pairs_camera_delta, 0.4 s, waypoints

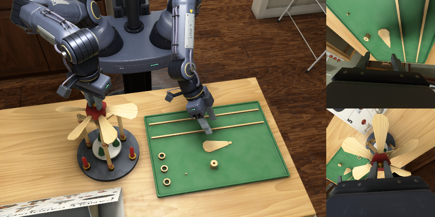R -196 -14 986, 0 60 80, -90 -35 26, 17. L 160 51 1153, 46 77 44, 31 -61 73, 63. Base. Camera 1082, 1 -60 -80

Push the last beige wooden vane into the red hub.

R: position x=+0 y=+0 z=+0 rotation rx=+0.1 ry=-3.0 rz=-4.2 grip=-17 | L: position x=+3 y=+28 z=+20 rotation rx=+6.2 ry=-12.1 rz=-6.8
